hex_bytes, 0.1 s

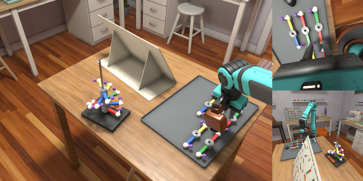R 346 683 641, 16 97 17, 70 0 -71, 31. Camera 1524, 0 66 75, 100 0 0

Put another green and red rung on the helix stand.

80A8238867FB806805B7E
